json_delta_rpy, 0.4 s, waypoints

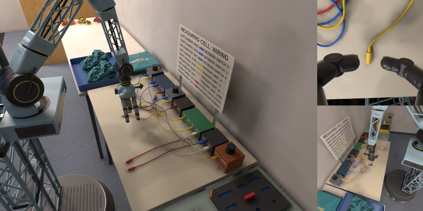R 483 223 60, 0 0 -100, 10 -99 0, 32, tips 0 -28 157, 30 124 157, 0 27 160, -30 124 157. Base. Camera 413 -843 909, 19 76 -62, 97 -23 1

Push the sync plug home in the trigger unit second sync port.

{"arm": {"position": {"x": 9.6, "y": 1.3, "z": 14.8}, "rotation": {"roll": 0.0, "pitch": 0.0, "yaw": 34.6}, "thumb": {"thumb_x": 0.0, "thumb_y": 0.5, "thumb_z": 0.1}, "index": {"index_x": 0.0, "index_y": 0.3, "index_z": -0.3}, "middle": {"middle_x": 0.0, "middle_y": -0.5, "middle_z": -0.1}, "ring": {"ring_x": 0.0, "ring_y": 0.1, "ring_z": -0.1}}}
